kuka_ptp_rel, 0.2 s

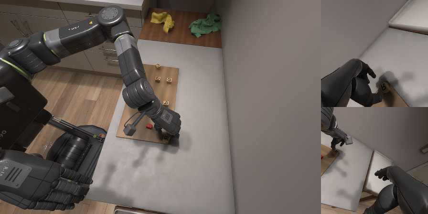R joints 132 32 -84 119 -92 95 -93, 421 -63 251, 0 0 -100, 100 0 0, 96, tips 15 -12 123, 21 106 124, 4 106 125, -13 107 122, -28 104 102. L joints 113 41 -102 97 -112 64 -120, 608 168 86, 0 0 -100, -100 6 0, 25, tips 15 -19 124, 15 -74 126, 7 -44 74, -10 -40 66, -21 -39 60. Torso joints 180. Camera 636 -21 638, -14 46 -87, 95 32 2

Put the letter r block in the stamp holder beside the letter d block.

L: PTP_REL {A1 -1.58, A2 0.12, A3 -0.58, A4 0.25, A5 -1.90, A6 -1.16, A7 1.10}
L: GRIP(24.2)
